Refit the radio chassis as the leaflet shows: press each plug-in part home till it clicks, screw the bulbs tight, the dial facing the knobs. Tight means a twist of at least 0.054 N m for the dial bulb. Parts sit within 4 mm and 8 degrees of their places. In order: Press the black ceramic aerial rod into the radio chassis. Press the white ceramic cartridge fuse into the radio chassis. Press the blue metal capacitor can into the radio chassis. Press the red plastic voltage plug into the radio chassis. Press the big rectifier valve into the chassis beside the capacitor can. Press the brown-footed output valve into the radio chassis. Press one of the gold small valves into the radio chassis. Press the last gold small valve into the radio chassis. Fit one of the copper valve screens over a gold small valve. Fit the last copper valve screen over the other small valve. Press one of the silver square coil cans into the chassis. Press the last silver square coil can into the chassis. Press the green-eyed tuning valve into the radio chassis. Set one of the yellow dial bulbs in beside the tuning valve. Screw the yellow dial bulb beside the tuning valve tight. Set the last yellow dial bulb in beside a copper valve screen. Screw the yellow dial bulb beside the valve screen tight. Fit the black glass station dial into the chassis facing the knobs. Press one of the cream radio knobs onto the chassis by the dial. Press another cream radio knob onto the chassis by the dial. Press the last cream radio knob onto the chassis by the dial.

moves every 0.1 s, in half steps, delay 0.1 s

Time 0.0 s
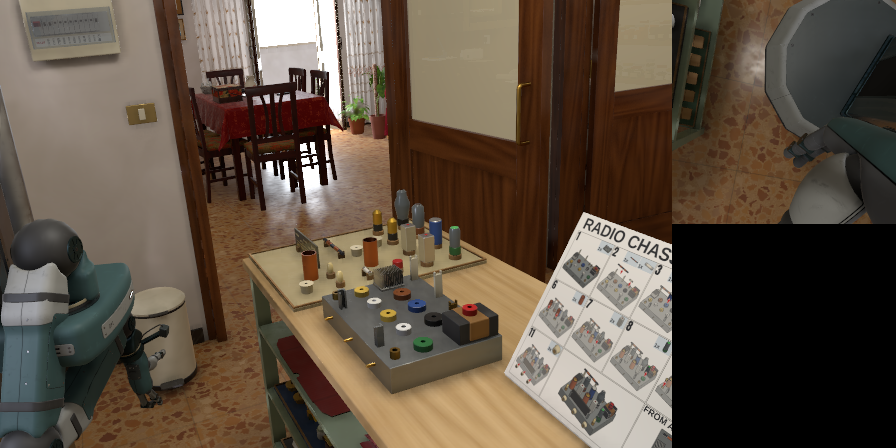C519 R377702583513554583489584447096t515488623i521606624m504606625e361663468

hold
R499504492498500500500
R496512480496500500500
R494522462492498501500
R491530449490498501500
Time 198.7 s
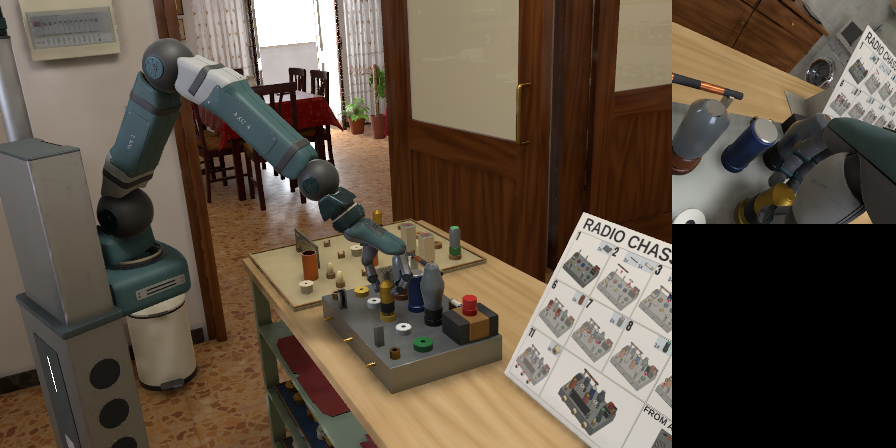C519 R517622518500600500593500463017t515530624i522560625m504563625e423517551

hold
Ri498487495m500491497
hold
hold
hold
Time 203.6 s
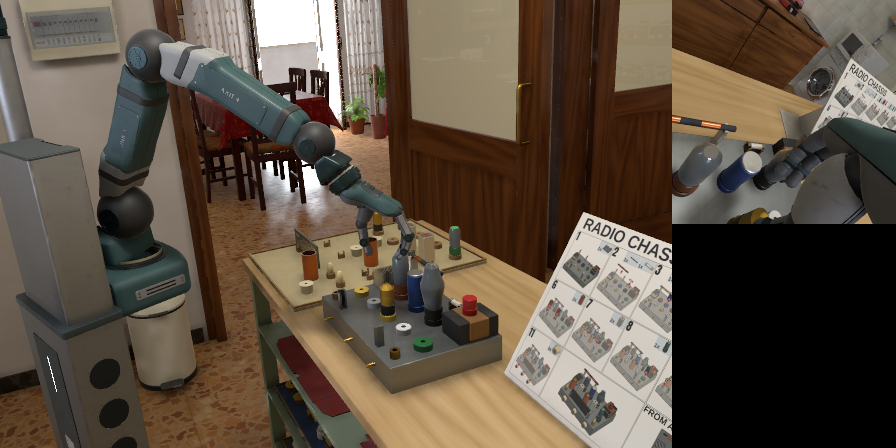C519 R517604528500600500595500470043t515518624i521576625m504576625e413511557

R505500604500480500500
R504502606502480501500
R501500609502478501500
R499502612500478500500
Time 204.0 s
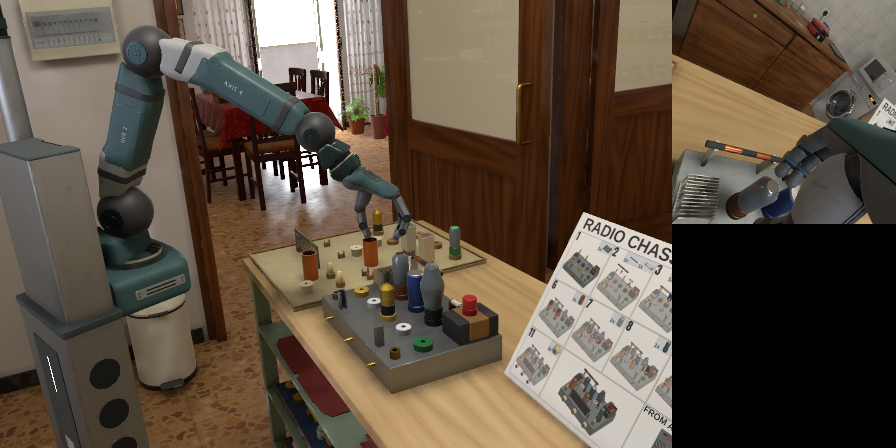C519 R517604549500600500599500485043t515518624i521576625m504576625e411510562

R500502610500478500500
R500500608502478501500
R503500610502478501500
R505500611501478498500
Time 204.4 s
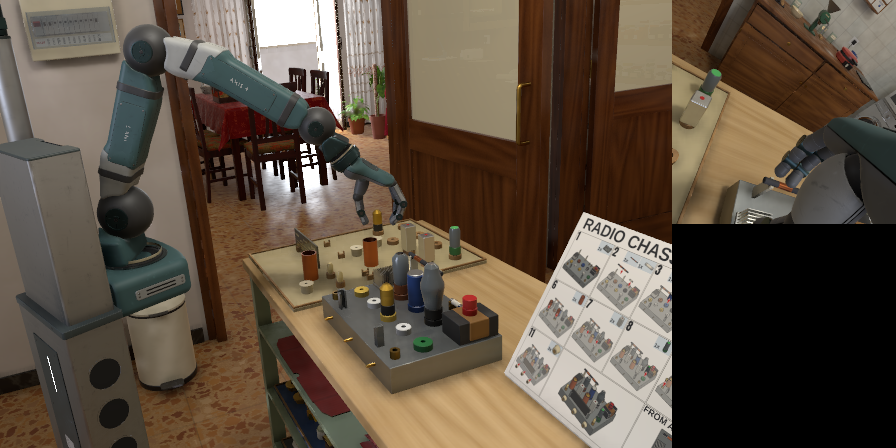C519 R517604571499600499600501502043t515518624i521576625m504576625e411510567

R503500610501478498500
R501498609502480501500
R503500610502480501500
R505500611500478500500
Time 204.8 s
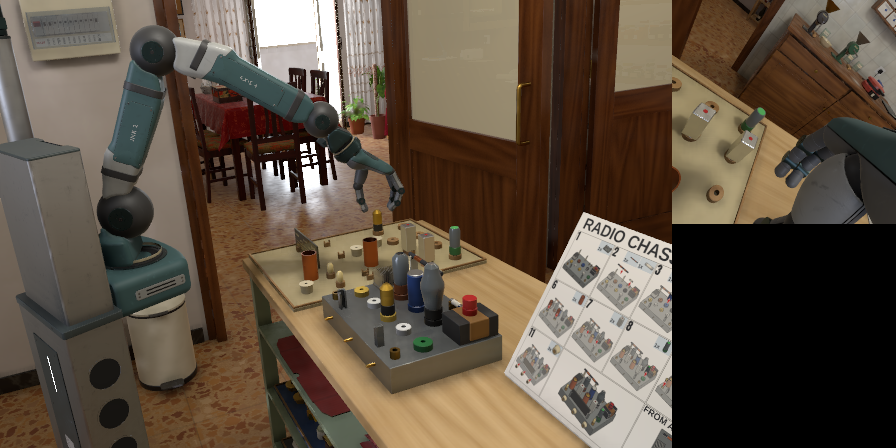C519 R518604594500600500598501518043t515518624i521576625m504576625e413511572

R502500614501478498500
R498502614503480500500
R499502609502480501500
R501502606500482500500
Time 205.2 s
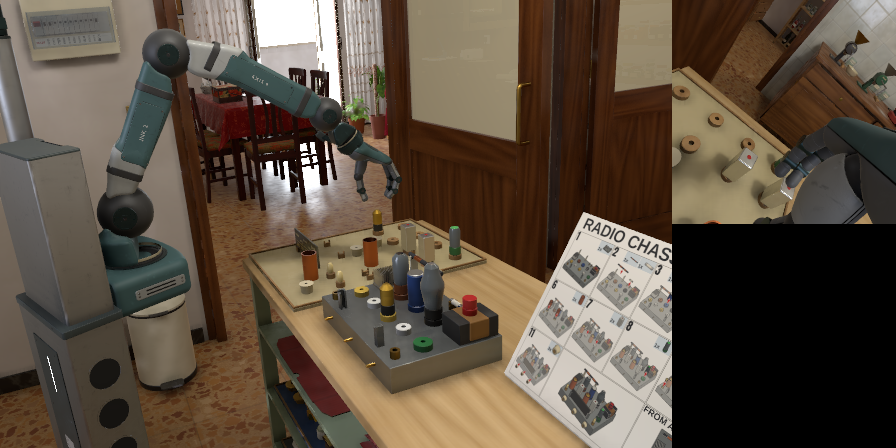C519 R518604617499600499594501533043t515518624i521576625m504576625e417513578

R501502606501482498500
R500502608501482498500
R501502606500482500500
R502504604500484500500
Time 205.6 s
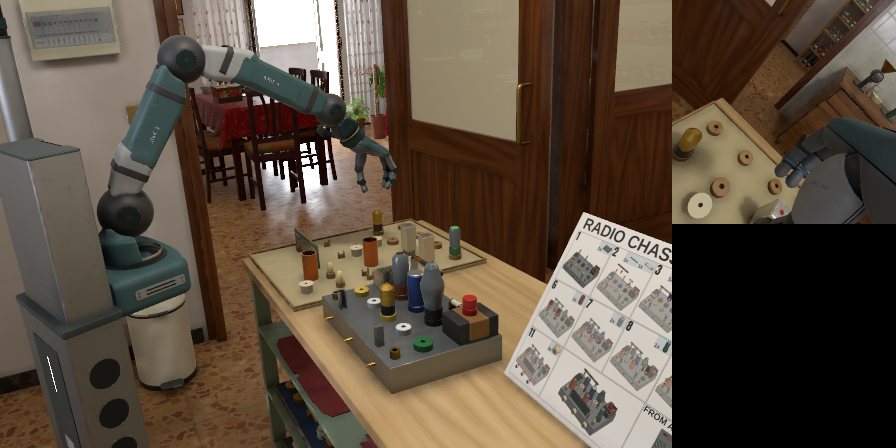C519 R519605639500600499589501546043t515518624i521576625m504576625e422517586

R501506606501484498500
R502512604501486498500
R500534590503488500500
R497560569500490500500
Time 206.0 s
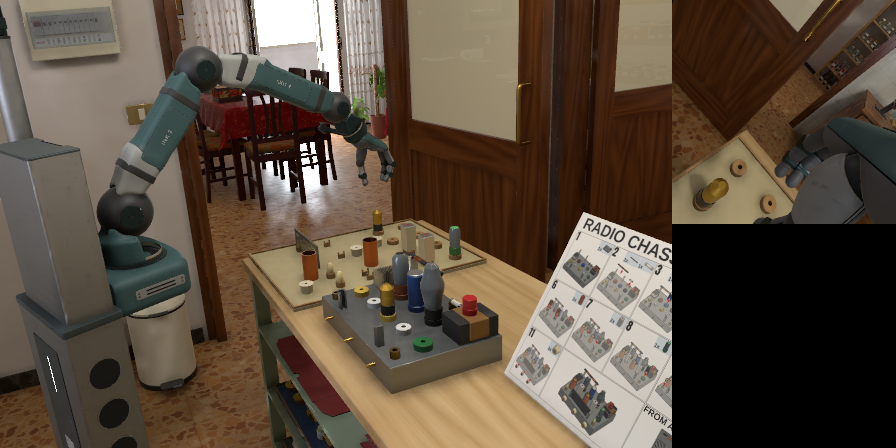C519 R519608660500600499584501555043t515518624i521576625m504576625e428524596

R496574544
R497574522503498500500
R499558509
R500538503
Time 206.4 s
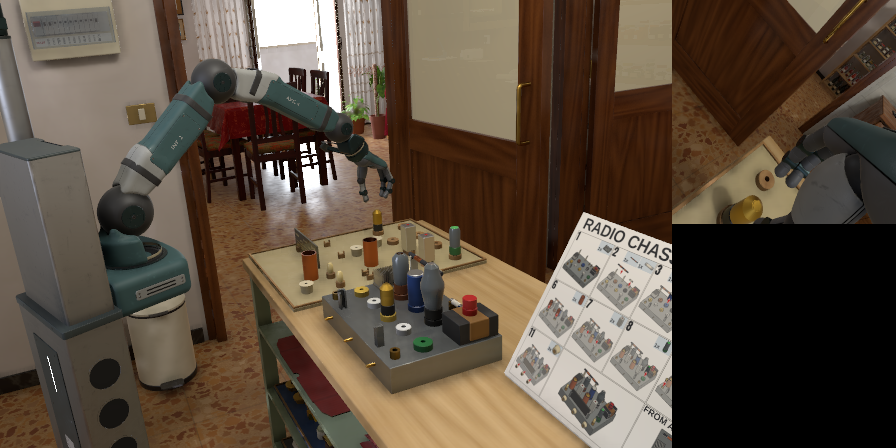C519 R519623666500600500582501557043t515518624i521576625m504576625e433531602

R500520500
hold
hold
hold
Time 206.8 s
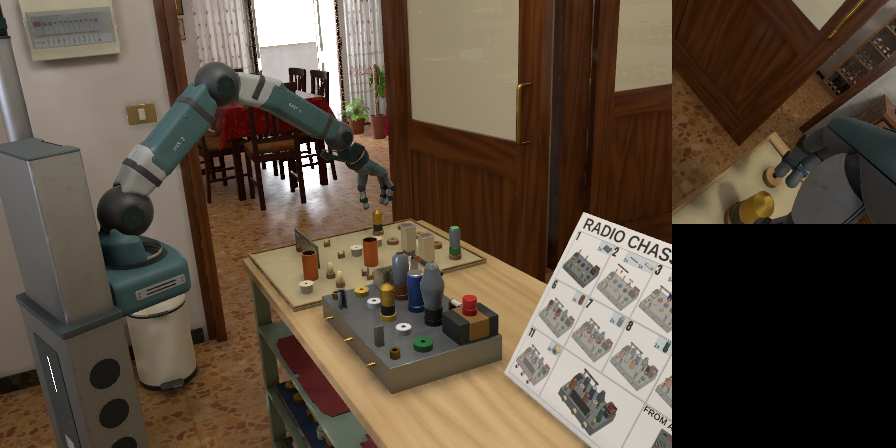C519 R519626666500600500582500557043t515518624i521576625m504576625e434531602

R502508501500500500500
R503516502
R502520501
R501518498
R501518498
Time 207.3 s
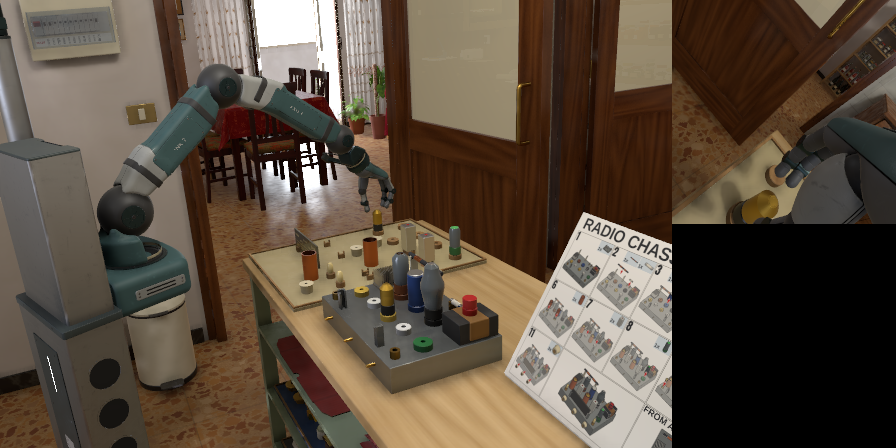C519 R519629666500600500582500557043t515518624i521576625m504576625e435533603

R500520500
R500520500
R500518500
R500510500
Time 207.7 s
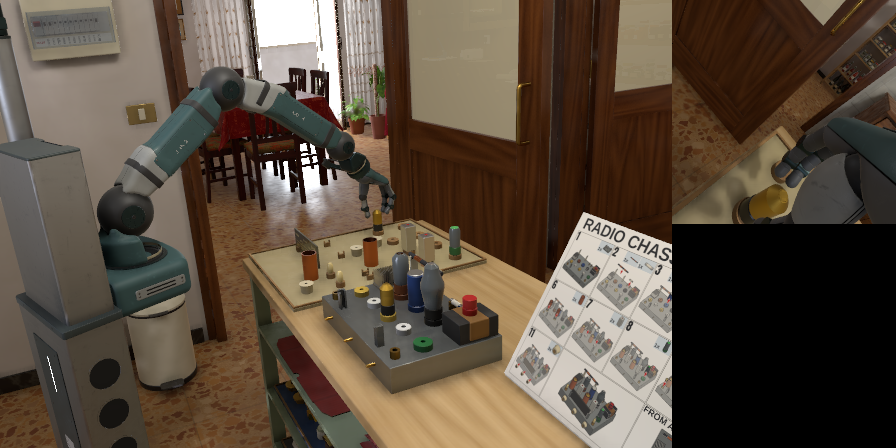C519 R520633666500600500582500557043t515518624i521576625m504576625e436535604

R500504500
hold
hold
Rt500505500i500496500m500496500
hold
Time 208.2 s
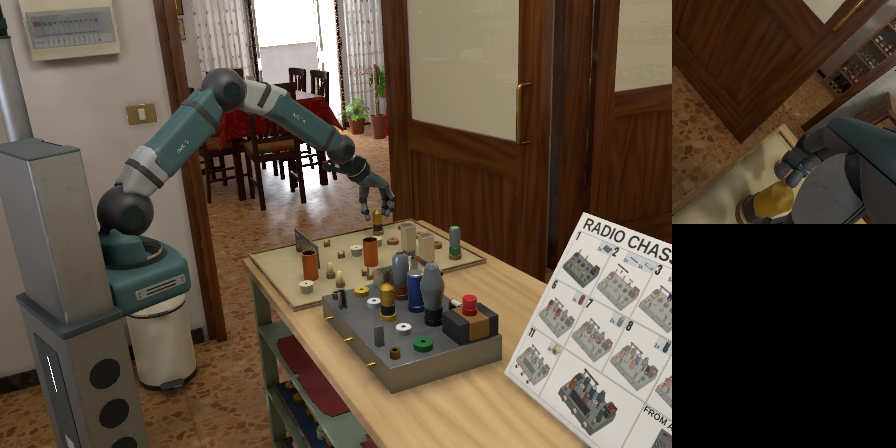C519 R520634666500600500582500557041t515519624i521575625m504575625e436535604

Rt500505500i500496500m500496500
Rt500504500i500496500m500496500
Rt500503500m500496500
Rt500503500i500496500m500496500
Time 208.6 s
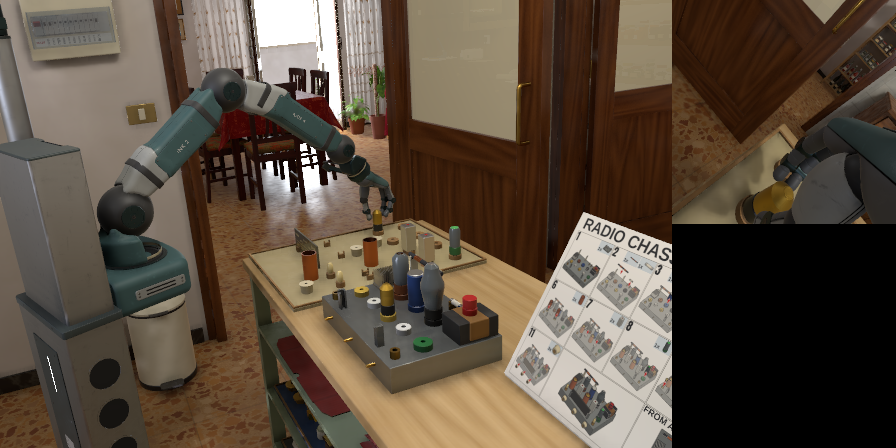C519 R520634666500600500582500557030t516524624i521570625m504570625e436535604

Rt500503500i500497500m500496500
Rt499503500i500497500m500496500
Rt499504500i500497500m500496500
Rt500504500i500497500m500496500
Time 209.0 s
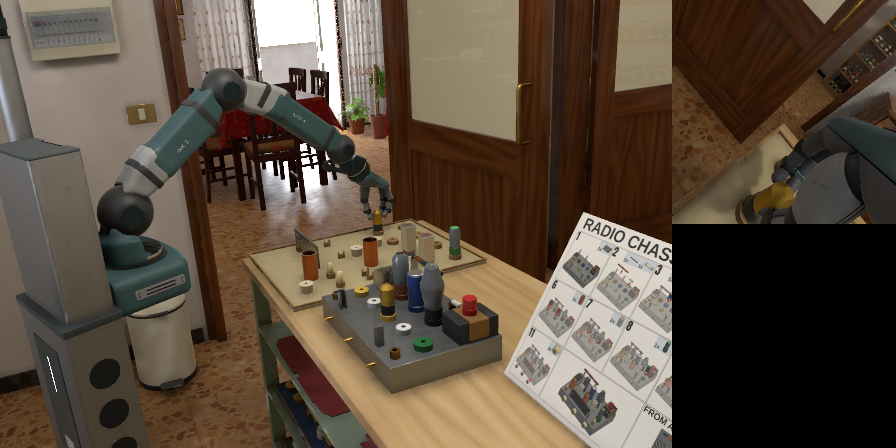C519 R520634666500600500582500557023t515528624i521566625m504565625e436535604

Rt500501500i500497500m500501500
Rt500499500i500496500m500501500
Rt500505499i500498500m500498500
Rt501515496i500494498m500494498
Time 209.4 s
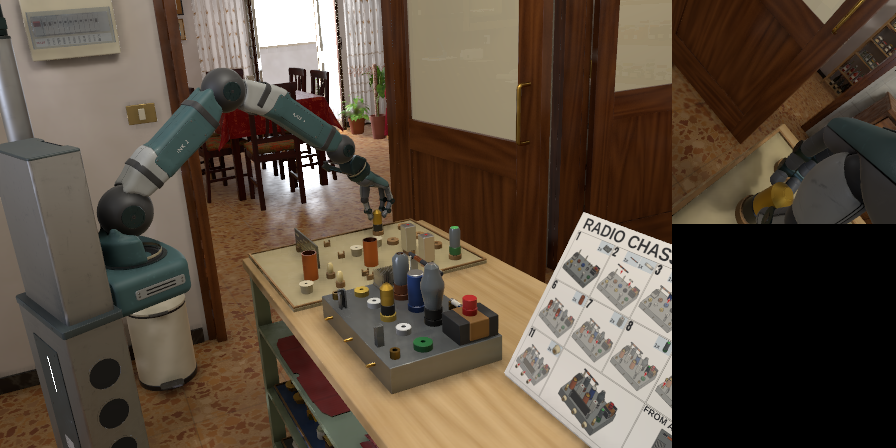C519 R520634666500600500582500557022t515528624i521564625m504565625e436535604

hold
Rt501515496i500492497
Rt501515495i500491497m501494498
hold
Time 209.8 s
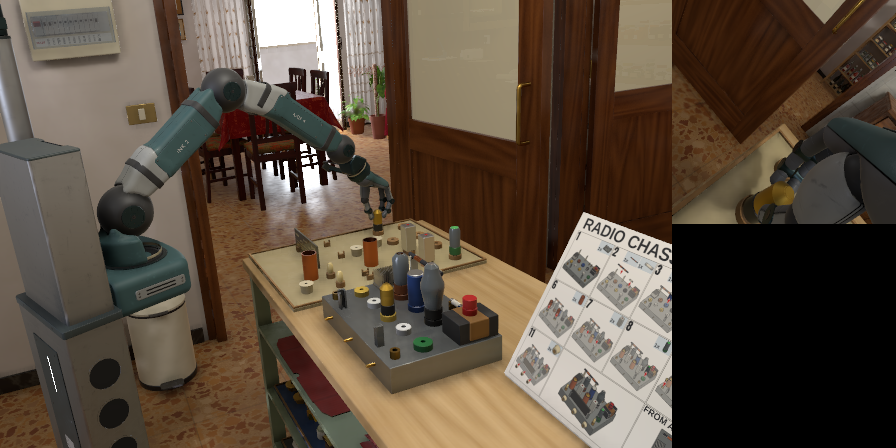C519 R520634666500600500582500557018t515530624i521563625m504564625e436535604

hold
R500492500
R500486500
R500482500
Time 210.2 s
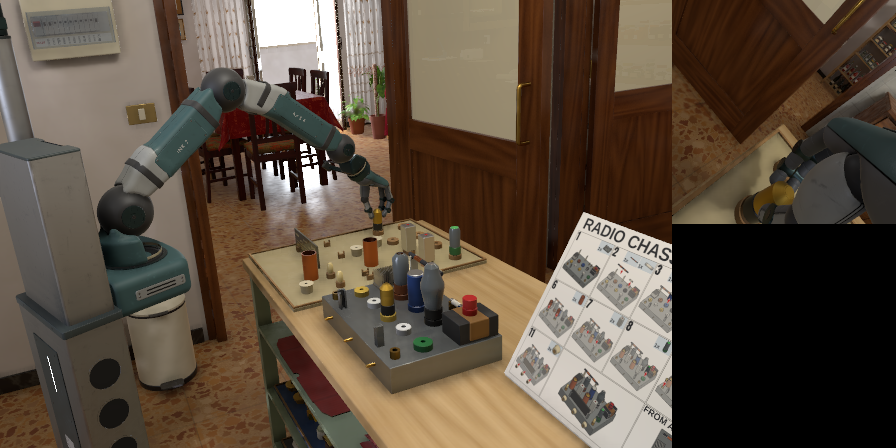C519 R520633666500600500582500557018t515531624i522563625m504564625e436535604

R500482500
R500482500
R500484500
R500490500
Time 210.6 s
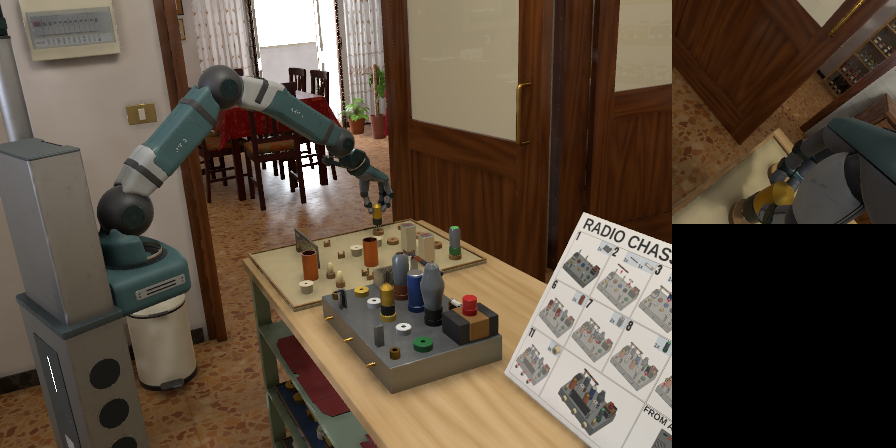C519 R520629666500600500582500557018t515531624i522563625m504564625e435533603

hold
hold
R499484502
R499466502
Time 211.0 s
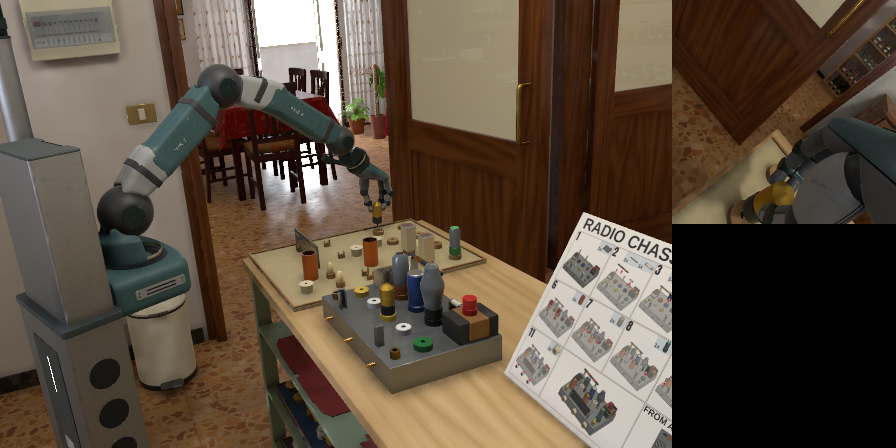C519 R520627667500600500582500557018t515531624i522563625m504564625e435532603

R500446500
R501434496
R497424476500502500500
R493424451500506500500
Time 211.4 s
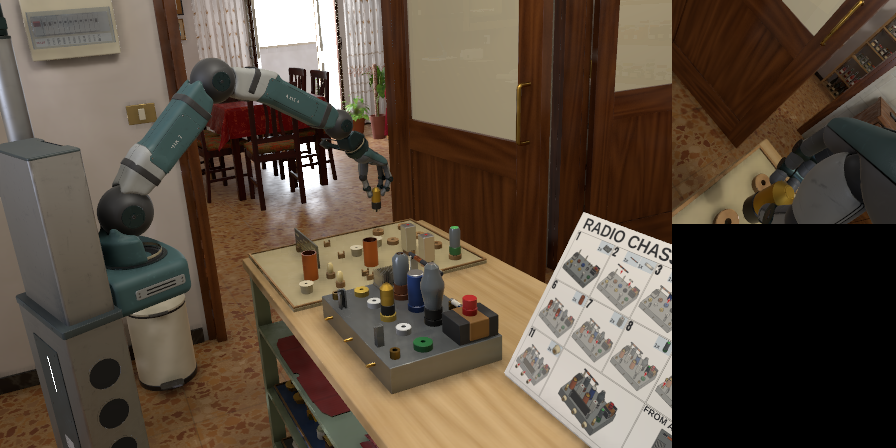C519 R519614665500600500582500557018t515531624i522563625m504564625e430527599

R488446423500510500500
R487476405499514502500t502516495i499490497m500492497
R489494401499514502500t502518495i499489497
R491500403499514502500t502520494i499487496m500491497
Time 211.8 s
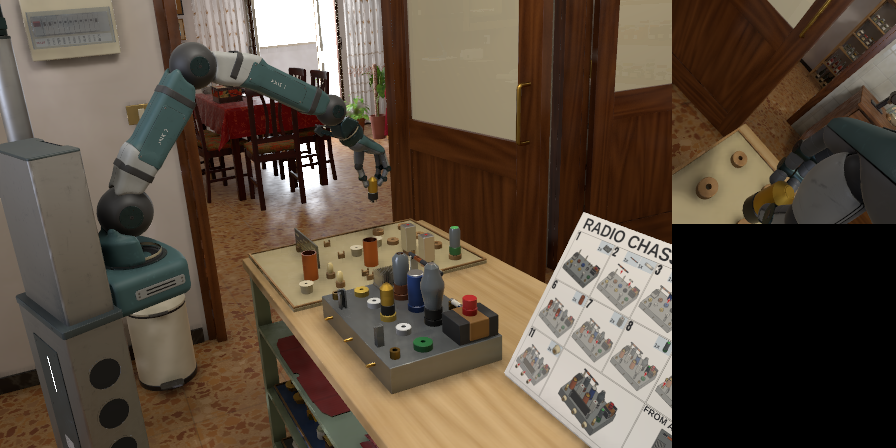C519 R517607646500600500587500549018t516531624i521563625m504564625e423518589

R490502400500516500500t502521493
R490504397500518500500
R489502394499518502500
R490500393499518502500
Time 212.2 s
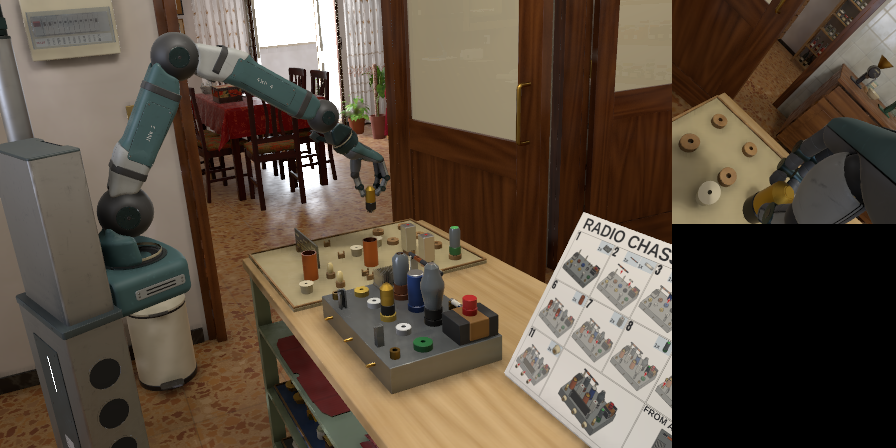C519 R514607625500600501593500538017t516531624i521563625m503563625e417513581

R489498391497518500500
R489498391497520500500
R490500390500520500500
R488500389500522500500
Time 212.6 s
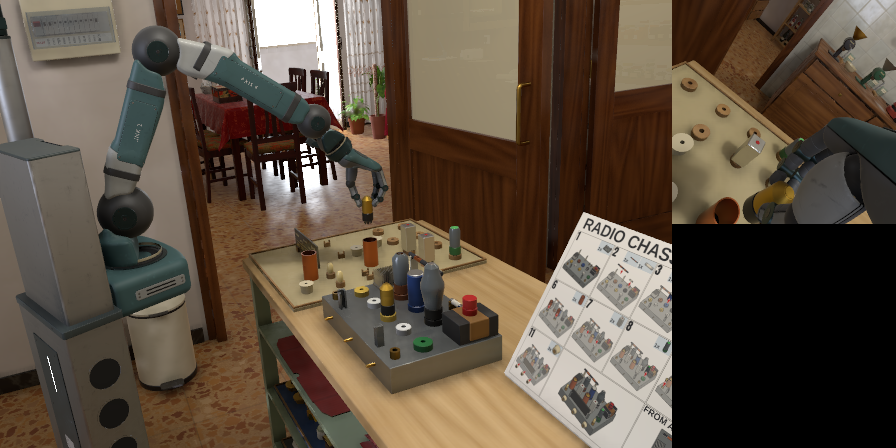C519 R511607603500600501597500524017t516531624i521563625m503563625e410510573

R488500389499522502500
R490500390499522502500
R491500391497522500500
R490500393497522500500
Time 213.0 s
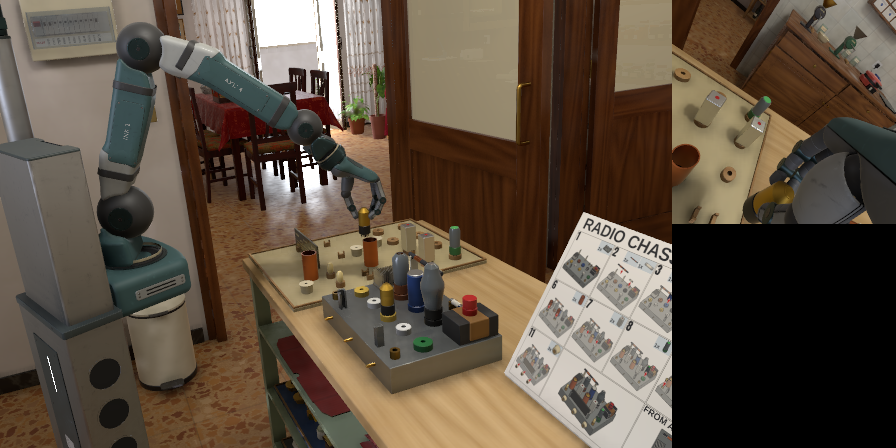C519 R508607581500600501600500507017t516531624i521563625m503563625e405508568

R489498391500524500500
R487500390500524500500
R487506390497524500500t500521493i499487495m501491496
R489514394497522500500
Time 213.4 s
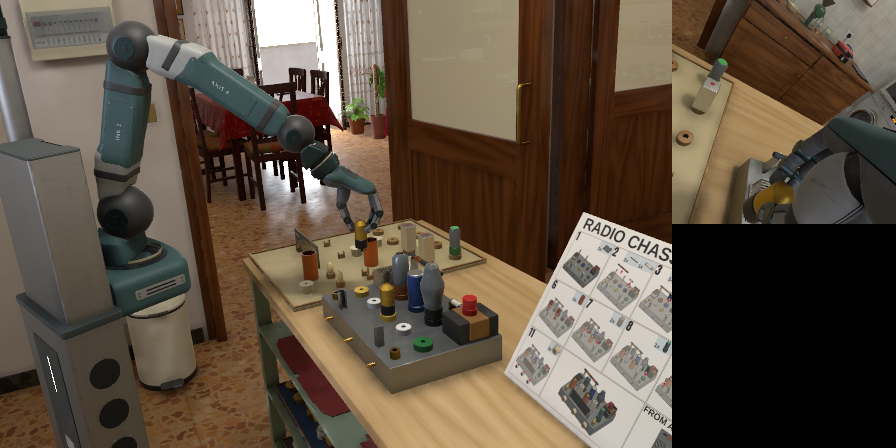C519 R506607559500600501599500490017t516531624i521563625m503563625e403507565

R492532418497516500500
R497548446499510502500
R498550472500506500500
R499540487
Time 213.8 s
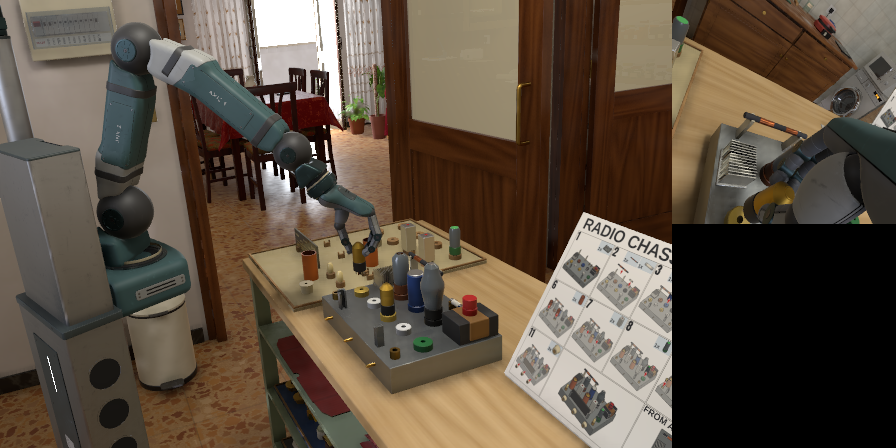C519 R505616547499600500598501481017t515531624i521563625m504563625e408509562

R499520494
R500506497
hold
hold
R500502500
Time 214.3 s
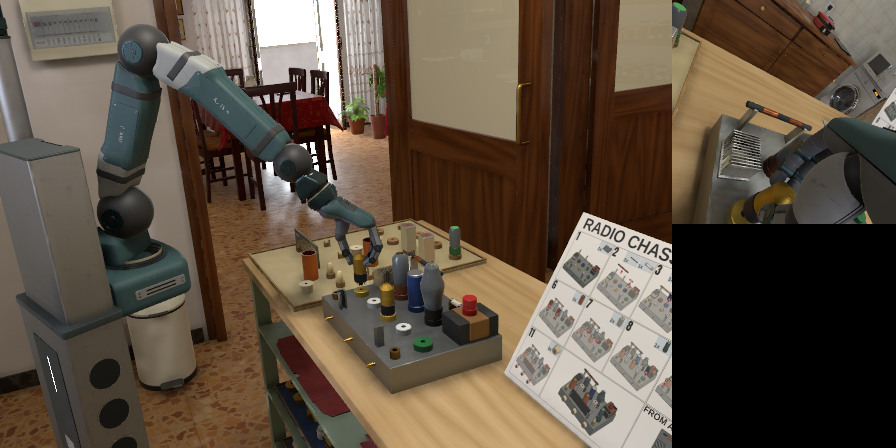C519 R505619546500600500598500480017t515531624i521563625m504563625e409509561

R499504502499498502500
R498506503499496502500
R500506503
R500506503500498500500
